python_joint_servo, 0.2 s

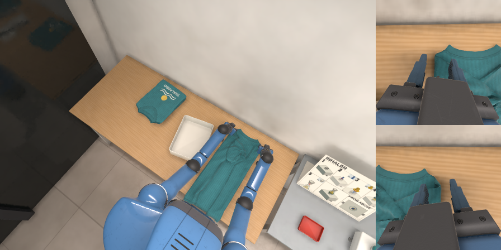R joints -4 45 62 6 -68 -9, 811 -140 874, 61 14 -78, 22 -98 0, 46. L joints -6 48 55 6 -65 -9, 824 115 871, 61 -16 -78, -24 -97 2, 46. Torso joints 561. Base. Camera 77 12 2388, 34 24 -91, 56 -83 0
right.servo_j([-0.074, 0.778, 1.083, 0.105, -1.187, -0.153])
right.gripper.move(0.046)
left.servo_j([-0.105, 0.837, 0.960, 0.112, -1.127, -0.149])
left.gripper.move(0.046)
torso.move(0.561)
base.move(0.000, 0.000, 0.000)

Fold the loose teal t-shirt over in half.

right.servo_j([-0.074, 0.804, 0.960, 0.114, -1.095, -0.129])
left.servo_j([-0.106, 0.886, 0.800, 0.109, -1.011, -0.120])
